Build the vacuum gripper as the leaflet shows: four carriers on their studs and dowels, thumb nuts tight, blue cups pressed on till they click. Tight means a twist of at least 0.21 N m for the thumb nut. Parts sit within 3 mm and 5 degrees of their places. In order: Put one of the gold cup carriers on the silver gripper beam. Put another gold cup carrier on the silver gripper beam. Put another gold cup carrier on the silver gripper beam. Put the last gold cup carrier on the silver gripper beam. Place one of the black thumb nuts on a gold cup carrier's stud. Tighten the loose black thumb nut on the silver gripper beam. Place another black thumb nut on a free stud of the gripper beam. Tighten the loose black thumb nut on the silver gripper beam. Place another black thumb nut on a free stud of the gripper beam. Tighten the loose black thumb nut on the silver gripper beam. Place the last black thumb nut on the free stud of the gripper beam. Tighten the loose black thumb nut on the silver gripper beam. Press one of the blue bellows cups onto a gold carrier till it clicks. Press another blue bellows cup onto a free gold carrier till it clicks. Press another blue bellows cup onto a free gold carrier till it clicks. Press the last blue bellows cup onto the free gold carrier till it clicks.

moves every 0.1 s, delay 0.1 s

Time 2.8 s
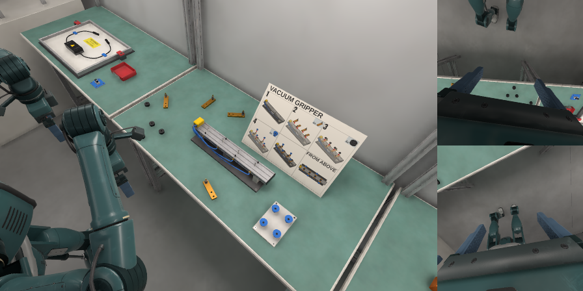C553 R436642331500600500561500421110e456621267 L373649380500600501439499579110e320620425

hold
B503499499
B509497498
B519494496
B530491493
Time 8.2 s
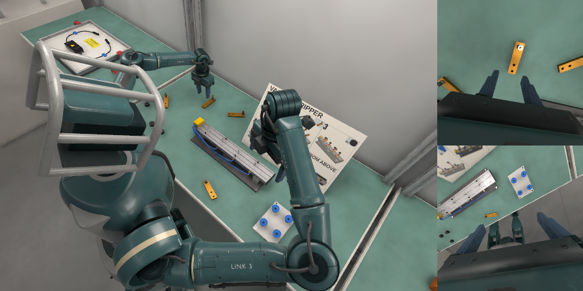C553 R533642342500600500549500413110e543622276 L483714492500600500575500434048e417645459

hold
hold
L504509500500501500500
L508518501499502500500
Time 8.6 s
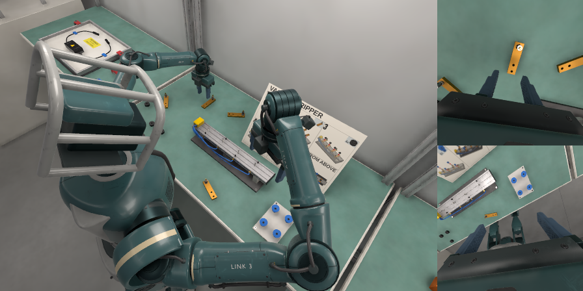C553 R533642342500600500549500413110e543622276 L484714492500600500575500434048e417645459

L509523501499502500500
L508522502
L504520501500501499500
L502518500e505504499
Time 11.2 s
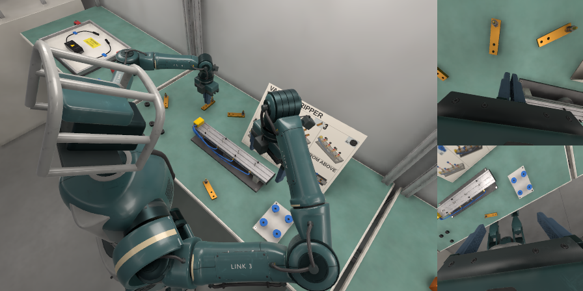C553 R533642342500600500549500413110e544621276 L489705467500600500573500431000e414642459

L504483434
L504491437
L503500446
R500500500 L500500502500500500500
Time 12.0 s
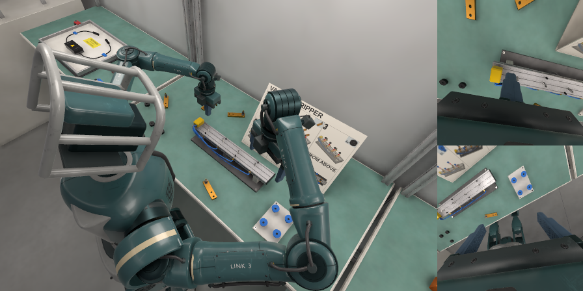C553 R533642343500600500549500413110e543622276 L490697442500600500572500431000e417639459

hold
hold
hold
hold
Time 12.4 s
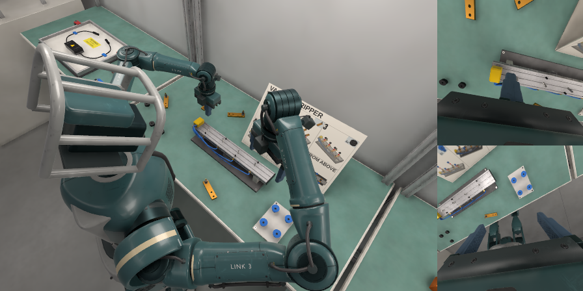C553 R533642342500600500549500413110e543622276 L490697442500600500572500431000e417639459

hold
L500500502500500500540
L499503512500500500540
L498506525500499500540
L497510540500499500537
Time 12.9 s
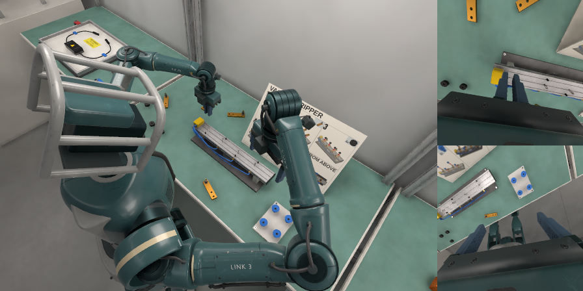C553 R533642342500600500549500413110e543622276 L490698445500600500572500431015e417639459

L497512550500499500500
L496513556
L496513557500499499500e499501500
L497514557500499499500
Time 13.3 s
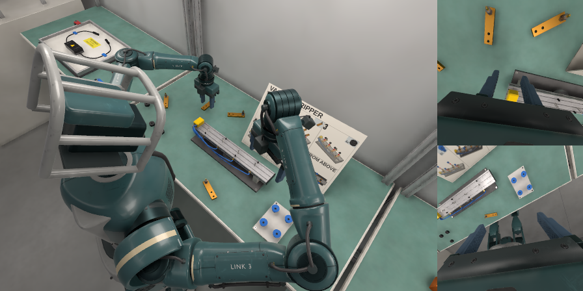C553 R533642342500600500549500413110e543622276 L489703466500600500573500432048e414641459

L498515554501499500500
L498519546501499500500
L498522535
L499523519
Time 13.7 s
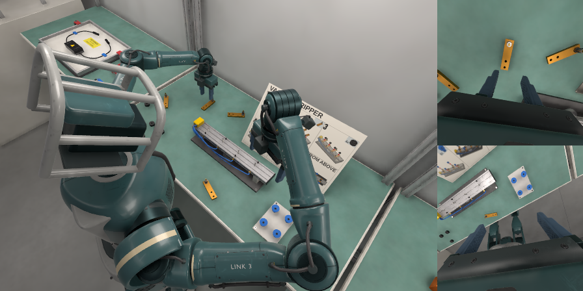C553 R533642342500600500549500413110e543622276 L487711487500600499574500433048e418643459

L501521507
L501514501
hold
hold
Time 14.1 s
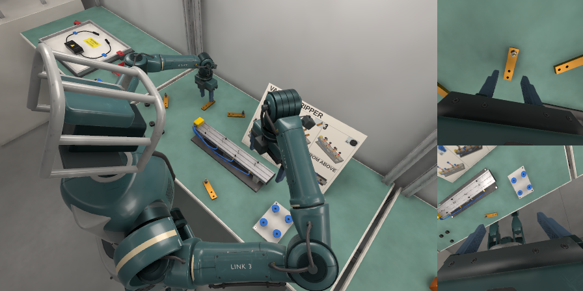C553 R533642342500600500549500413110e543622276 L487718490500600500574500433048e421646459

L500499500500499500500
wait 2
L500500499
hold
L500502500
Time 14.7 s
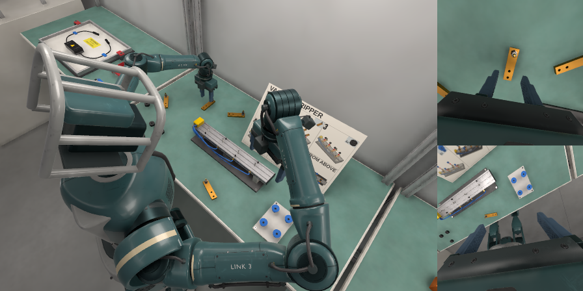C553 R533642342500600500549500413110e543622276 L487718490500600500575500434048e420646459

L499510500
L499518499
L499522499
L499521499
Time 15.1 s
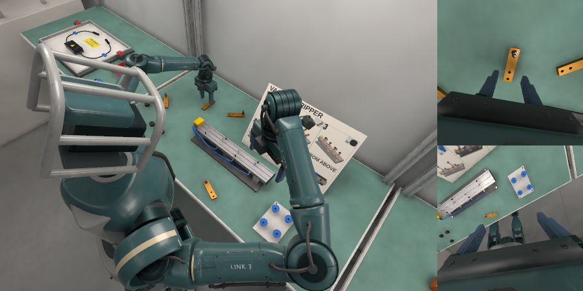C553 R533642342500600500549500413110e543622276 L487721490500600500575500434048e421647459

L499520499
L500517499
L501510500
hold
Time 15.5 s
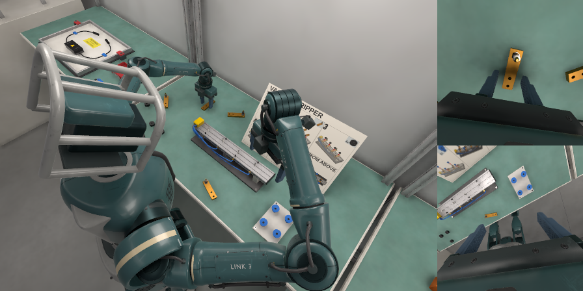C553 R533642342500600500549500413110e543622276 L486730489500600500575500434048e422651459

L500500500
L500500500501500500460
L499500500501500500460
L500500500500500500460
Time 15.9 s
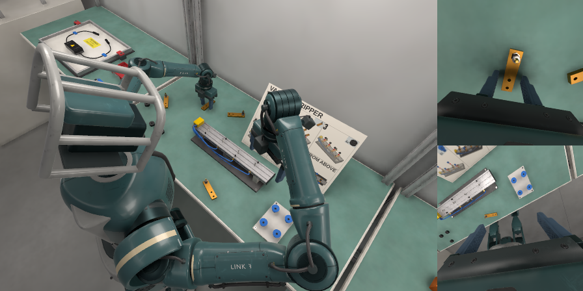C553 R533642342500600500549500413110e543622276 L487731489500600500575500434042e422651459

L500500500500500500467
hold
L500500500
hold
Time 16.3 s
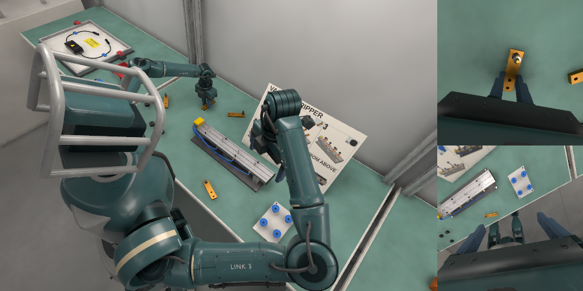C553 R533642342500600500549500413110e543622276 L487730489500600500575500433023e422651459

hold
L500486498
L500472494499500500500
L502461481
L502459467
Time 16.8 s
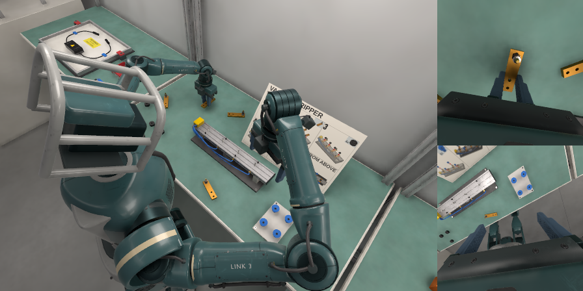C553 R533642342500600500549500413110e543622276 L487723487500600500575500434023e420649459

L503459455500501500500
L503463448e490486500
L504466443499502500500e494485499
L504471441
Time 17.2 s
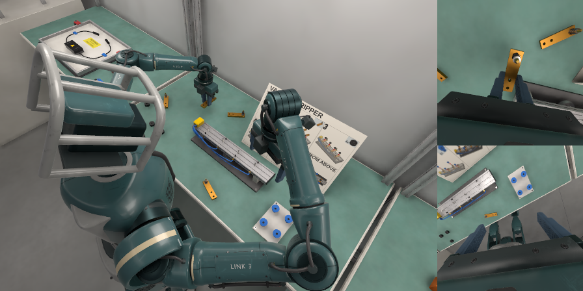C553 R533642342500600500549500413110e543622276 L488707469501600500574500433023e414643459

L504476438499501501500
L505482438499501501500
L505493441
L504502449
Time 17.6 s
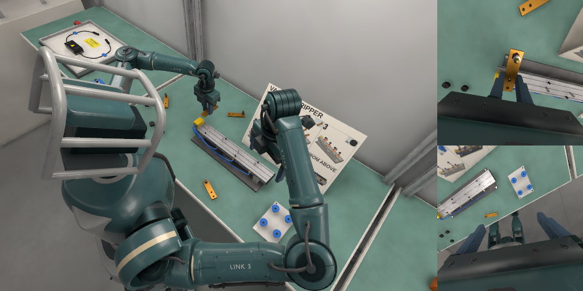C553 R533642342500600500549500413110e543623276 L490698444500600500573500431023e415639459

L502514469500501500500
L501521488
L500517499
hold
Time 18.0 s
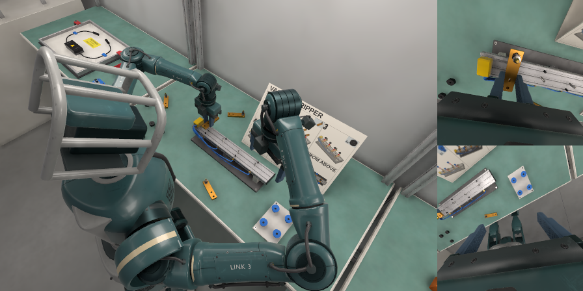C553 R533642342500600500549500413110e543623276 L491704433500600500572500431023e421640459

hold
hold
hold
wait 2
Re498495497 L500501500
